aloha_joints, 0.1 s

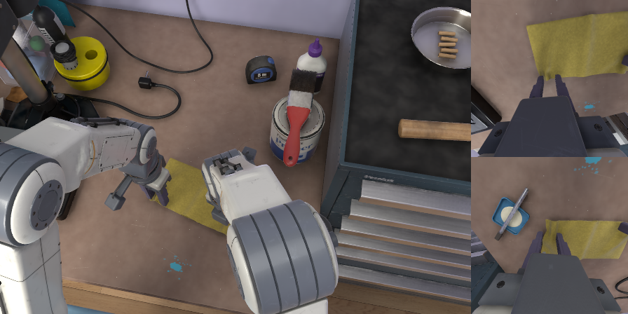R joints -29 20 125 -3 33 -130, 590 -25 30, 4 -1 -100, 33 95 0, 28. L joints -8 20 127 0 33 -9, 611 141 26, 0 0 -100, -28 -96 0, 24. Torso joints 556. Camera 294 -100 924, 44 10 -89, 19 -98 -1
[-0.132, 0.344, 2.220, 0.004, 0.575, -0.157, 0.29, -0.498, 0.352, 2.185, -0.059, 0.573, -2.263, 0.35, 0.556]

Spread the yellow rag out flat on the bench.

[-0.132, 0.352, 2.209, 0.004, 0.576, -0.156, 0.29, -0.498, 0.352, 2.185, -0.059, 0.573, -2.263, 0.35, 0.556]
